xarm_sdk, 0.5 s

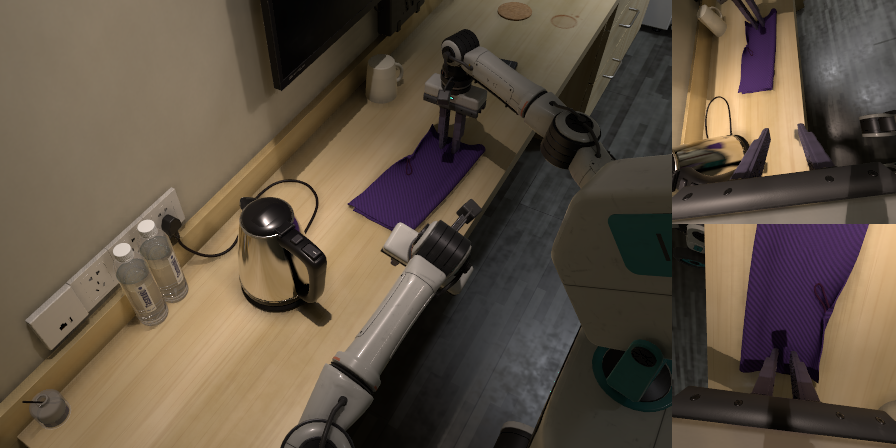R 562 -554 767, 0 0 -100, 100 -3 0, 21. L 426 -105 890, 34 -41 -85, -94 -8 -34, 51. Camera 151 481 1739, 39 -53 -75, -84 -54 -5
right.set_servo_cartesian([562.4, -554.1, 766.5, 179.9, -0.1, 88.1])
right.set_gripper_position(141)
left.set_servo_cartesian([425.7, -104.7, 890.3, -157.9, -24.0, -94.7])
left.set_gripper_position(337)

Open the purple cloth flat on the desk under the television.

right.set_servo_cartesian([558.0, -553.8, 763.6, 179.9, 0.1, 89.2])
right.set_gripper_position(69)
left.set_servo_cartesian([426.0, -104.9, 890.1, -157.9, -24.0, -94.7])
